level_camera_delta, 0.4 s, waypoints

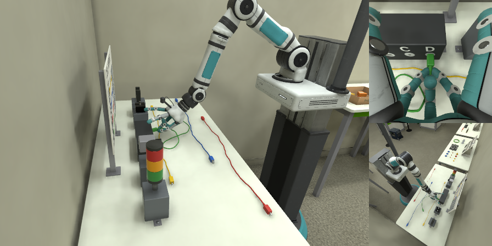R -95 547 988, -69 71 -17, 41 57 71, 82, tips 0 -119 127, 112 -36 129, 5 6 145, 12 -17 93, -6 -2 145. Base. Camera 597, 2 46 89, 100 -5 0

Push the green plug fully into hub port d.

R502500500500500500499t500501500i500500501m501506501r500500501l495500500 B500500500
